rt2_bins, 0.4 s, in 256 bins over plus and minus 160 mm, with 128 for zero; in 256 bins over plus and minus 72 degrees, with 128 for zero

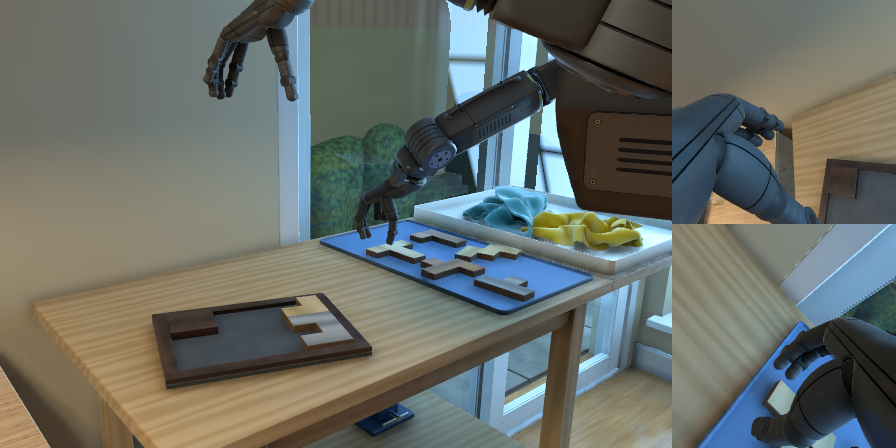R 503 -381 864, 0 0 -100, 97 -25 0, 43, tips 13 11 104, 20 68 106, 5 67 105, -8 33 55, -18 33 50. L 513 -25 1144, 0 0 -100, -100 0 0, 81, tips 13 10 103, 18 -89 104, 3 -90 105, -11 -90 102, -24 -88 86. Base. Camera 44 646 1204, 45 -85 -27, -88 -47 1

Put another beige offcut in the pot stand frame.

0 131 115 122 128 128 123 119 128 128 128 128 128 128 128 128 128 128 128 128 128 128 128 128 128 128 128 128 128 0 128 128 128 128 128 128 128 128 128 128 128 128 128 128 128 128 128 128
